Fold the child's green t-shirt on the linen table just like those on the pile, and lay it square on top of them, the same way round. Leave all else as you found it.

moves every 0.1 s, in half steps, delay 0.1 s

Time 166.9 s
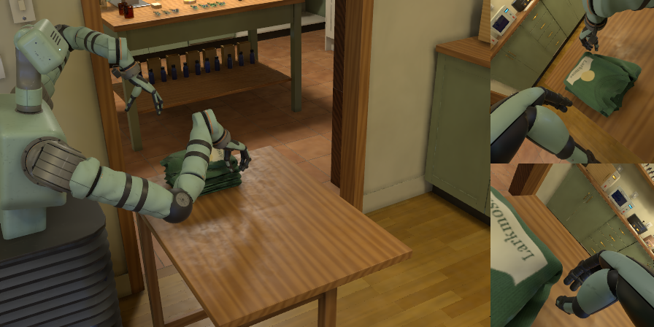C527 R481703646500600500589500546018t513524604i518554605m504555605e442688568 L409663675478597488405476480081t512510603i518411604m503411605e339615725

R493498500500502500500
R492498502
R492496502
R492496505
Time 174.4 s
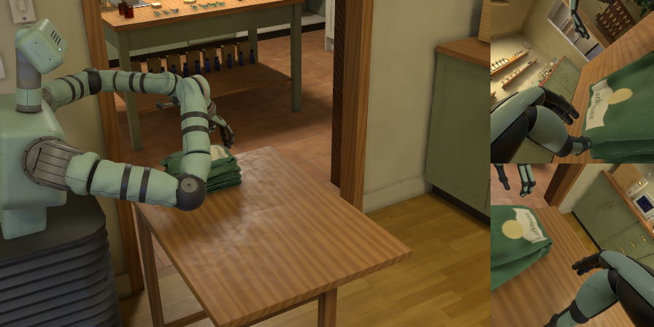C527 R466672621484598492576518563080t513490603i518589604m503590605e453667550 L455690689526594479422533553030t513482605i518440605m503440605e355654727

R481484486498496503500 L510512499496514491500
R482486487 L508512498496514491500
R483488490498496503500 L508512498498512492500
R485488491 L505510499497510493500
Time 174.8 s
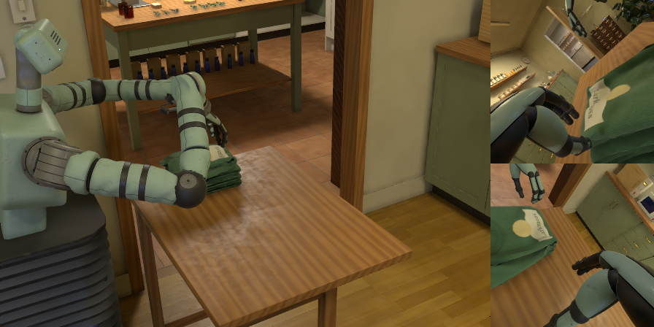C527 R461669618482598490573520565080t513489603i518589604m503590605e454662546 L458694689530591473432541561030t513482605i518440605m503440605e358664724

R491492492
hold
hold
L498498499
hold
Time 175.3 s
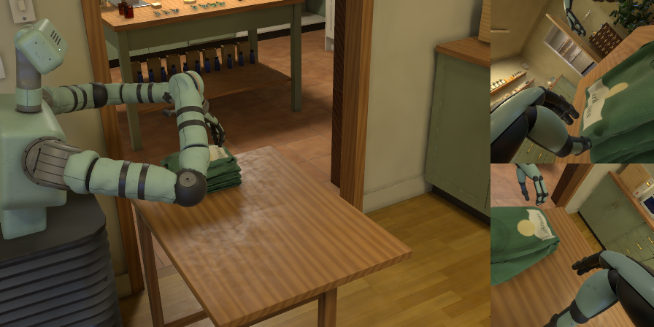C527 R460668617481598490573521565080t513490603i518589604m503590605e454661545 L458695689531591471434542562030t513482605i518440605m503440605e359665723

L499500497
L499504495
L500506493
L501508494
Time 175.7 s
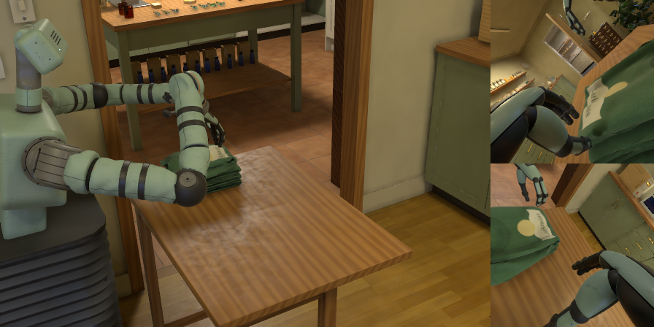C527 R460668617481598490573521565080t513489603i518589604m503590605e454661545 L459696688531591471434542562030t513482605i518440605m503440605e359666723

L500510496501500498500
L500510493
L500510493
L499510495
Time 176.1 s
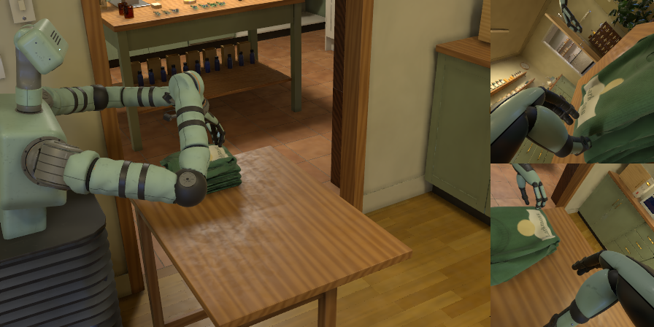C527 R460668617481598490573521565080t513489603i518589604m503590605e454661545 L459699687531591471434542562030t513482605i518440605m503440605e359668722

L500510496
L500510496
L499508497
L499504497e507500497
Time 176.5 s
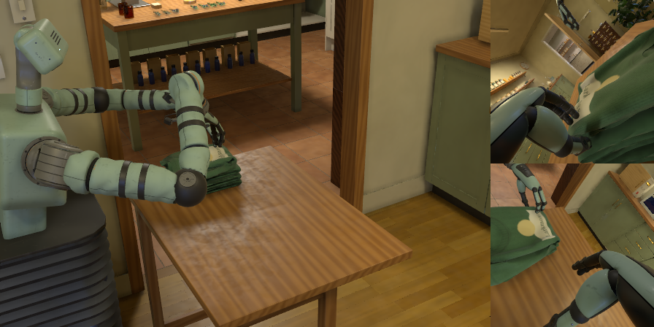C527 R460668617481598490573521565080t513489603i518589604m503590605e454661545 L460701687531591471434542562030t513482605i518440605m503440605e360670722

L498500496
L497498498
hold
hold
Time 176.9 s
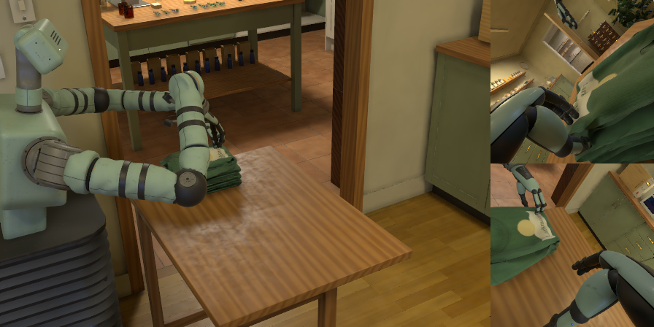C527 R460668617481598490573521565080t513490603i518589604m503590605e454661545 L460702686531591471434542562030t513482605i518440605m503440605e360669722

Lt500493500i500504500m500505500
hold
Lt500493500i500505500m500505500
Lt500495500i500505500m500505500
Lt500495500i500505500m500505500
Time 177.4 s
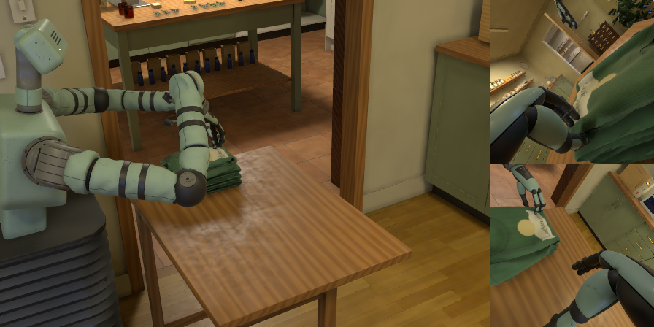C527 R460668617481598490573521565080t513489603i518589604m503590605e454661545 L460703686531591471434542562019t513475605i518444605m503445605e360669722

Lt500495500i500505500m500506500
Lt500495500i500505500m500506500
Lt500494500i500505500m500506500
Lt500494500i500506500m500506500
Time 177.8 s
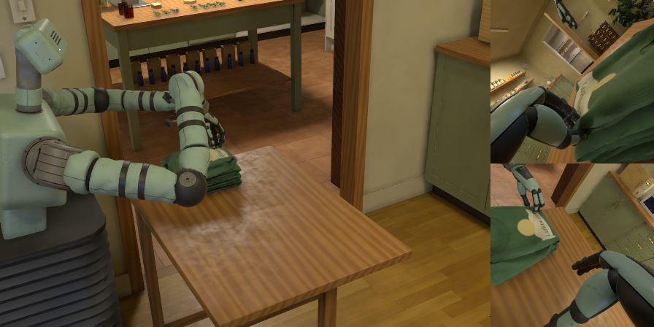C527 R460668617481598490573521565080t513489603i518589604m503590605e454661545 L460702686531591471434542562009t513471605i518449605m503450606e360669722

Lt500493499i500506499m500507499
Lt500492499i500507499m500507499
Lt500494499i500507499m500508499
Lt500496499i500507499m501508499
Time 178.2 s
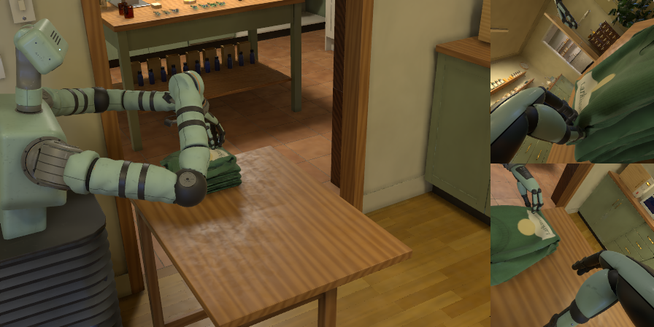C527 R460668617481598490573521565080t513489603i518589604m503590605e454661545 L460702686531591471434542562003t513469606i518453606m503454607e360669722

Lt501486496i499508497m501506497
Lt503469488i498518492m501511493
Lt505456478i497525486m501515490
Lt506455474i497528484m502517489
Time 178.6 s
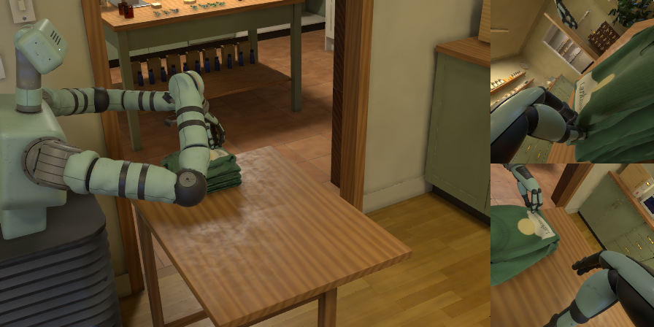C527 R460668617481598490573521565080t513489603i518589604m503590605e454661545 L460702686531591471434542562001t512469606i518455606m502456607e360669722

L497498501m504516490
hold
Lm502518489
hold
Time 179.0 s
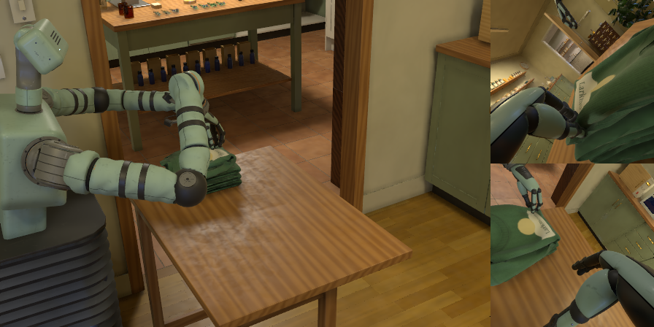C527 R460668617481598490573521565080t513489603i518589604m503590605e454661545 L459702687531591471434542562000t512467606i518454606m502456607e359669722

L497498501
hold
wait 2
L497496501
hold
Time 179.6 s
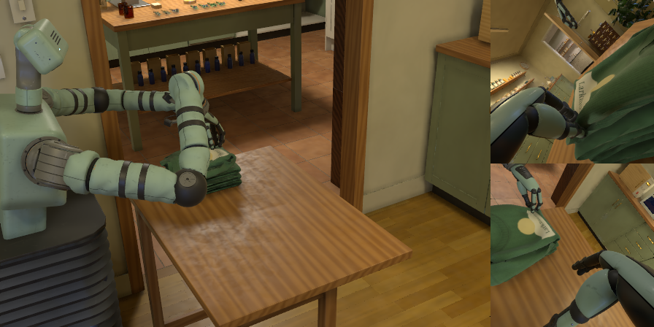C527 R460668617481598490573521565080t513490603i518589604m503590605e454661545 L459702687531591471434542562000t512467606i518454606m502456607e359669722

L497498501
hold
L498498499499500502500
hold
hold
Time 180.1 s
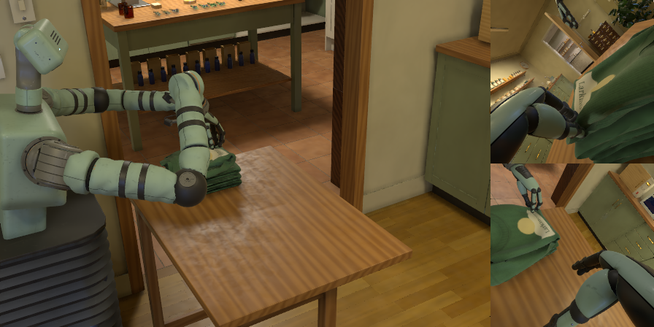C527 R460668617481598490573521565080t513490603i518589604m503590605e454661545 L459703687531591471434542562000t512467606i518454606m502456607e359669722

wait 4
L497496501t505461478i497525486m502515491
Lt503478490i498513494m502506495
L496496500t501500497i499496499m501495497
L495494501t500508499i500492500m500492498
L496494502501500498500t500509499i501492499m500492499
